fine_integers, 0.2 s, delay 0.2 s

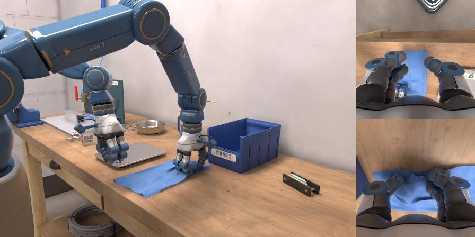R 404 -552 24, 1 -1 -100, -69 72 -2, 41, tips 0 -33 116, 15 31 117, -15 31 117. L 304 -318 95, -15 -15 -98, 69 69 -21, 30, tips 0 27 116, 15 -26 117, -15 -25 117. Camera -481 -541 385, 97 4 -23, 4 -100 0
40441,-55174,2418,-11719,29078,-293,4119,0,-3264,11576,1547,3120,11712,-1524,3110,11713,30446,-31760,9494,-11656,-28161,2985,2984,0,2699,11609,1488,-2557,11701,-1492,-2534,11715

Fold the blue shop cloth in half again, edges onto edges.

40798,-55554,2143,-11723,29082,-302,5734,0,-4156,11572,1539,4004,11704,-1524,3795,11713,30445,-31771,9490,-11652,-28156,2979,3033,0,2745,11602,1491,-2570,11697,-1494,-2546,11712
